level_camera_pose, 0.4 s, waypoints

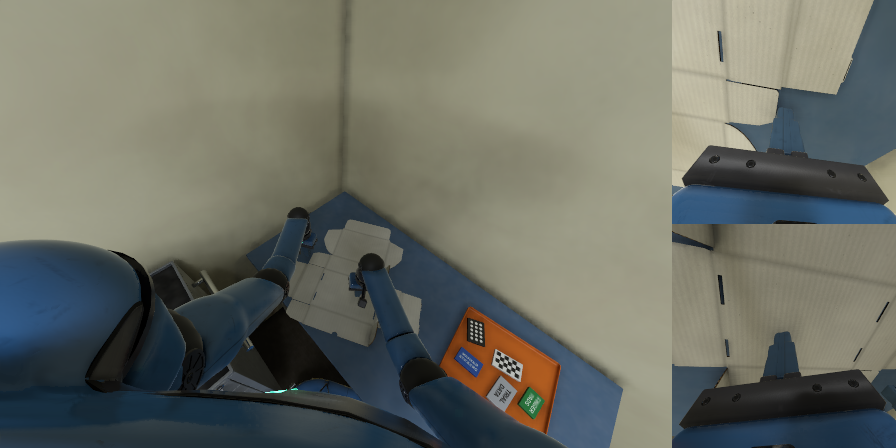R 83 853 374, -12 99 5, -99 -11 -2, 0. L -123 854 554, 5 100 -2, -94 6 34, 0. Base. Camera 893, 0 77 64, 100 0 0
R521713343488599505401489498000 L469714389505600498406506534000 B500500500

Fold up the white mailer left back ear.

R520720342488599505401489498000 L470720389505600498406505532000
